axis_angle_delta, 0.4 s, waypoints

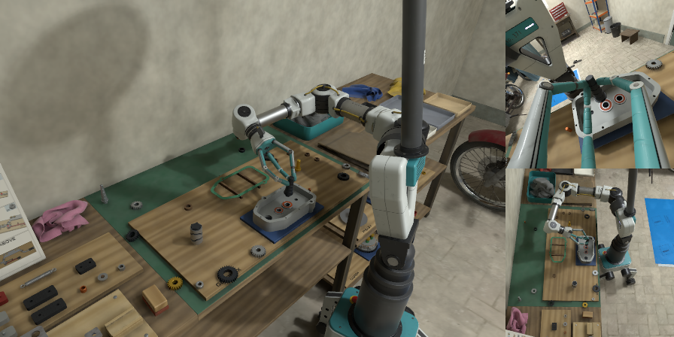R 368 64 138, -86 33 -39, 50 43 -75, 10, tips 0 -8 197, 16 12 198, -5 -3 194. Base. Camera -42 1008 872, 42 -71 -56, -85 -53 3

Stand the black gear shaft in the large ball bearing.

position: -0.1 0.0 -1.6; rotation: 0.34 -0.17 0.92 0.6; gripper: 3.9; thumb: 0.0 2.5 -1.1; index: -4.0 -3.4 -2.7; middle: 3.0 -1.1 -1.7
base: 0.0 0.0 0.0
